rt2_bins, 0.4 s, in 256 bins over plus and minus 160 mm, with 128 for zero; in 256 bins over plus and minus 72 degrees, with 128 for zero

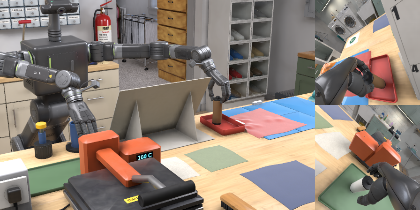R 704 -221 960, 0 0 -100, 100 -5 0, 79, tips 15 0 125, 21 94 126, 4 95 125, -12 94 121, -28 95 107. L 671 474 964, 0 0 -100, -97 -23 0, 34, tips 15 -22 124, 21 -71 126, 4 -71 125, -12 -64 122, -27 -67 109. Base. Camera 1957 -902 1539, -74 59 -31, 62 78 0

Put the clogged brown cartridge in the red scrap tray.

0 128 128 128 128 128 128 45 128 128 128 128 128 128 128 128 128 128 128 128 128 128 128 128 127 126 128 128 128 198 126 150 134 129 113 131 127 119 131 128 128 128 128 128 128 128 128 128
